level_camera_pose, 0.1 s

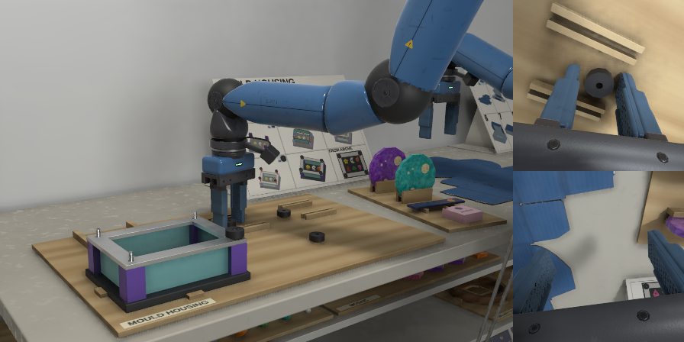R 443 204 1402, 0 100 0, -77 0 -63, 94. L -49 319 1046, 0 100 0, -65 0 -76, 38. Base. Camera 345, 0 21 98, 100 -1 0
R611551601500600500423500437094 L488580512500600500435500424038 B500500500

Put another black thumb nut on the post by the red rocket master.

L488580511500600500435500424038
